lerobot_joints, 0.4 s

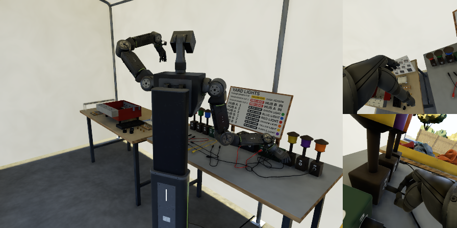R joints 5 5 54 80 -39 -54 91, 292 -632 856, 30 -30 -91, -55 -83 9, 0, tips 13 30 90, 16 45 92, 6 38 53, -8 36 47, -18 35 43. L joints -8 131 35 97 117 -70 29, 479 306 1465, 0 0 -100, -100 0 0, 81, tips 13 10 103, 18 -89 104, 3 -90 105, -11 -90 102, -24 -88 86. Torso joints 890. Base. Camera -1211 -460 1570, 89 36 -28, 38 -93 0
{"right_j1.pos": 4.5, "right_j2.pos": 5.1, "right_j3.pos": 53.6, "right_j4.pos": 79.6, "right_j5.pos": -39.4, "right_j6.pos": -54.3, "right_j7.pos": 90.8, "right_grip.pos": 0, "right_thumb_x.pos": 13.3, "right_thumb_y.pos": 30.2, "right_thumb_z.pos": 90.5, "right_index_x.pos": 16.1, "right_index_y.pos": 44.5, "right_index_z.pos": 92.2, "right_middle_x.pos": 5.7, "right_middle_y.pos": 37.7, "right_middle_z.pos": 52.8, "right_ring_x.pos": -8.3, "right_ring_y.pos": 36.0, "right_ring_z.pos": 47.0, "right_little_x.pos": -18.1, "right_little_y.pos": 35.0, "right_little_z.pos": 42.8, "left_j1.pos": -8.5, "left_j2.pos": 130.9, "left_j3.pos": 34.6, "left_j4.pos": 96.9, "left_j5.pos": 116.6, "left_j6.pos": -70.2, "left_j7.pos": 29.3, "left_grip.pos": 100, "left_thumb_x.pos": 12.7, "left_thumb_y.pos": 10.4, "left_thumb_z.pos": 103.3, "left_index_x.pos": 17.7, "left_index_y.pos": -89.0, "left_index_z.pos": 104.3, "left_middle_x.pos": 3.3, "left_middle_y.pos": -89.5, "left_middle_z.pos": 105.2, "left_ring_x.pos": -10.6, "left_ring_y.pos": -90.1, "left_ring_z.pos": 102.1, "left_little_x.pos": -23.6, "left_little_y.pos": -87.9, "left_little_z.pos": 85.7, "t1.pos": 889.7, "forward.pos": 0.0, "left.pos": 0.0, "turn_left.pos": 0.0}

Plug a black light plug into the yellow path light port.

{"right_j1.pos": 6.1, "right_j2.pos": 6.2, "right_j3.pos": 53.2, "right_j4.pos": 77.5, "right_j5.pos": -40.3, "right_j6.pos": -54.3, "right_j7.pos": 91.4, "right_grip.pos": 0, "right_thumb_x.pos": 15.4, "right_thumb_y.pos": 39.3, "right_thumb_z.pos": 86.0, "right_index_x.pos": 17.7, "right_index_y.pos": 34.5, "right_index_z.pos": 86.2, "right_middle_x.pos": 5.6, "right_middle_y.pos": 37.7, "right_middle_z.pos": 52.7, "right_ring_x.pos": -8.4, "right_ring_y.pos": 36.0, "right_ring_z.pos": 47.3, "right_little_x.pos": -17.9, "right_little_y.pos": 35.0, "right_little_z.pos": 43.4, "left_j1.pos": -8.9, "left_j2.pos": 131.2, "left_j3.pos": 34.7, "left_j4.pos": 96.6, "left_j5.pos": 116.7, "left_j6.pos": -70.0, "left_j7.pos": 29.3, "left_grip.pos": 100, "left_thumb_x.pos": 12.7, "left_thumb_y.pos": 10.4, "left_thumb_z.pos": 103.3, "left_index_x.pos": 17.7, "left_index_y.pos": -89.1, "left_index_z.pos": 104.2, "left_middle_x.pos": 3.3, "left_middle_y.pos": -89.5, "left_middle_z.pos": 105.2, "left_ring_x.pos": -10.6, "left_ring_y.pos": -90.1, "left_ring_z.pos": 102.1, "left_little_x.pos": -23.6, "left_little_y.pos": -87.9, "left_little_z.pos": 85.7, "t1.pos": 889.6, "forward.pos": -0.2, "left.pos": 0.1, "turn_left.pos": 0.0}
